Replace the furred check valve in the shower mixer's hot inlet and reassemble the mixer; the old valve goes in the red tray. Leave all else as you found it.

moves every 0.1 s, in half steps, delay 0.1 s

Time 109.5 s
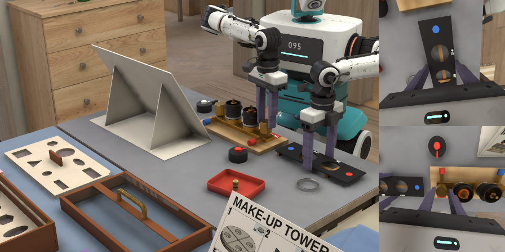C524 R555682650501600500432500574041e520617717 L586696611500600500579499561083e659625631

R498500498500390500500
R500500500500390500500
R500502500500392500500e498512498
R500502500500392500500
R502500500500392502500
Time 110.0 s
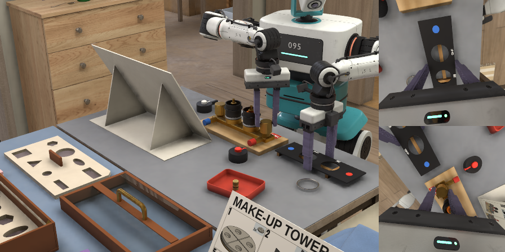C524 R555682650501600501402501479041e519621716 L586696611501600500579499561083e659625631

R500500500500392502500e496510500
R500500500500392500500
R500500500500392500500
R500500500500392500500e498508498
R500500500500392500500
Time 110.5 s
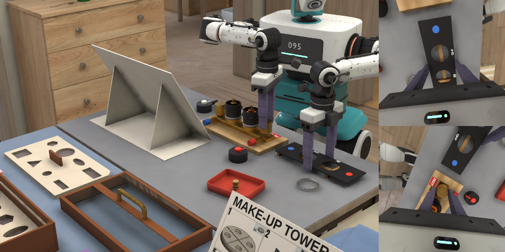C524 R554682651499600501458500409041e518624716 L586696611501600500579499561083e659625631

R500500500500390500500
R500500500500390500500e498508500
R500500500500392500500
R500500500500392500500
R500502500500392500500e498506500
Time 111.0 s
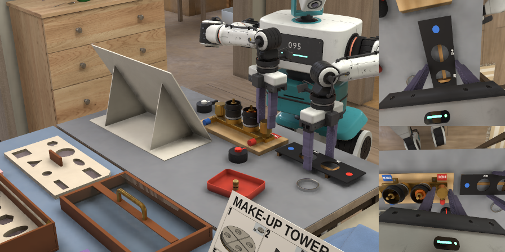C524 R554682651499600500565501424041e518627715 L586696611501600500579499561083e659625631

R500500500498392500500
R500498500500392500500
R500500500500392500500e500506498
R502500500500398500488
R500500500500436500500
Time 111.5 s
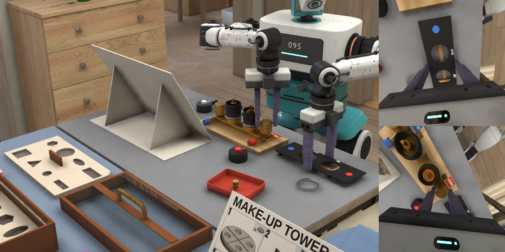C524 R554682650500600499599500515041e517629714 L586696611501600500579499561083e659625631

R500500500500476500500
hold
hold
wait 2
R502500498500546500500
R502500498500592500500e502492502
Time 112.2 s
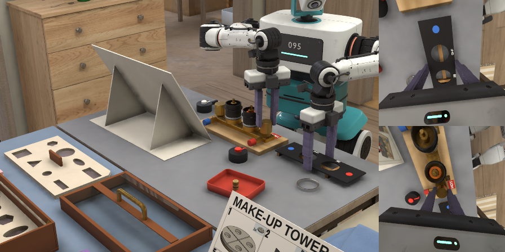C524 R554682650500600499598501521035e518629714 L586696611501600500579499561083e659625631

R500500498500608500500
R500500498500610500500
R498500498498610500500e500490502
R498500498498608500500
R498500500500608500500e500488504
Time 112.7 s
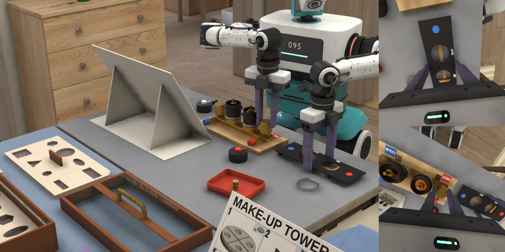C524 R554682651499600500569500428035e518627715 L586696611501600500579499561083e659625631

R498500500500610500500
R498500500500610500500
R496500500500608500500e500488504
R496500502500608500500
R498500502500610502500
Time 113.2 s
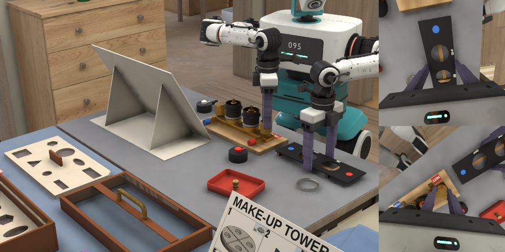C524 R555682650500600500473500404035e518624715 L586696611501600500579499561083e659625631

R498500504500610502500e504486502
R498500504500608500500 L500500500
R498500504502608500500
R500498504502608500500e506484503
R500500504502608500500
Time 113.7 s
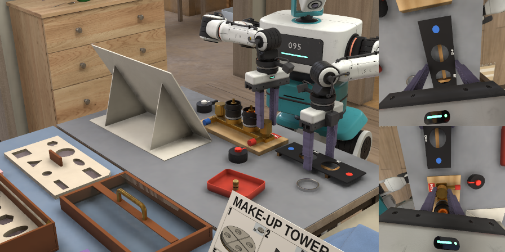C524 R555682650500600500403500474035e519621716 L586696611501600500579499561083e659625631

R500500504502608500500
R499500506502610500500e504484504
R501500506502610498500
R501500506502608498500e506482505
R502498504500608498500
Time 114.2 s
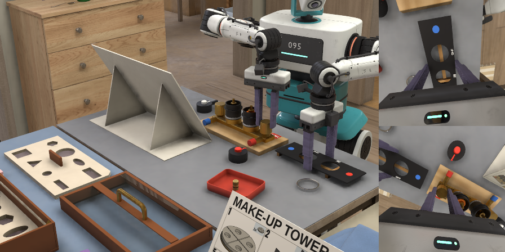C524 R554682650500600500429500570035e520617717 L586696611501600500579499561083e659625631

R502500504500608500500
R502500504500608500500e508482505
R504498504500608498500
R504498502500608500500
R504498502500608500500e511480505
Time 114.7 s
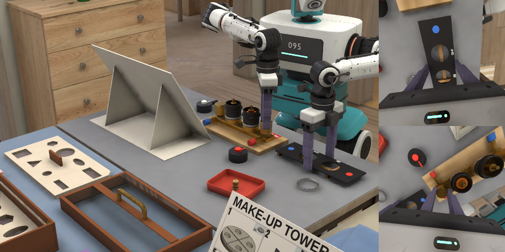C524 R554682650501600500513500599035e522613718 L586696611501600500579499561083e659625631

R504498500500600500514
R504498500500564500506
R502498500500524498500
hold
hold
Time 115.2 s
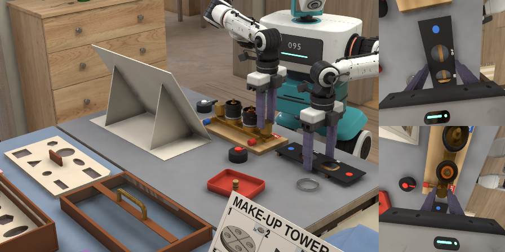C524 R554682650500600500574500567035e524610719 L586696611501600500579499561083e659625631

hold
hold
hold
R502500500500500500500
hold
hold
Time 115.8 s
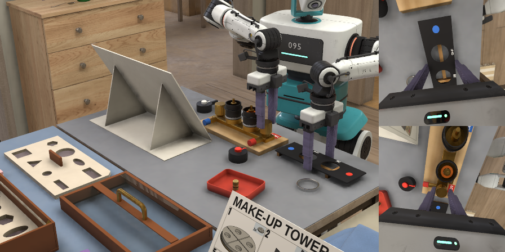C524 R554682650501600500574500567041e524610719 L586696611501600500579499561083e659625631

R498500500
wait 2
R500500500500454500500e498502500
R500500500500408500500
R500500500500392500500
R498500500500392500500e490516497
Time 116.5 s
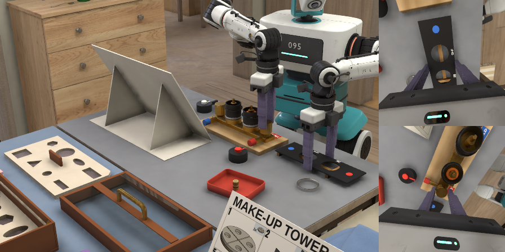C524 R554682650501600500538500592041e522613718 L586696611501600500579499561083e659625631

R500500500500392500500
R500500500500392500500
R500500500500392500500e494516495
R500500500500392500500
R500500500500392500500e496512496
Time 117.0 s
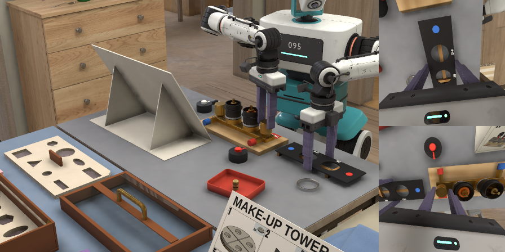C524 R554682650501600500440500580041e520617717 L586696611501600500579499561083e659625631

R500500500500392500500
R500500500500392500500
R500500500500390500500e498512496
R500500500500390500500
R500500500500392502500
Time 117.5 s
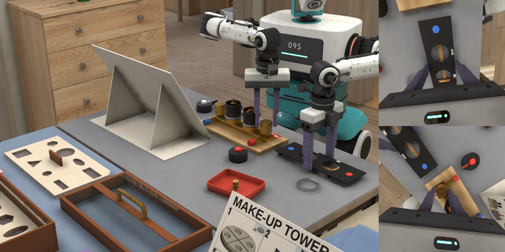C524 R555682650501600501400501500041e519620716 L586696611501600500579499561083e659625631

R500500500500392500500e498508498
R502500500500392500500
R500500500500392500500
R500502500500392500500e498510498
R500500500500392500500
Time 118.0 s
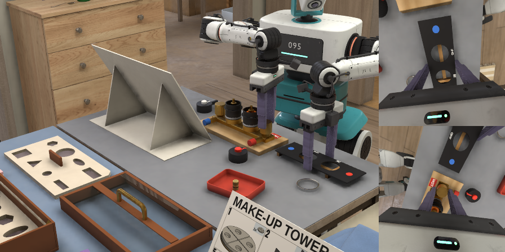C524 R554682651500600501458501409041e518624715 L586696611501600500579499561083e659625631

R500500500498392500500
R500500500498392500500e496508500
R498500500500392500500
R500500500500390500500
R500502500500390500500e500506498
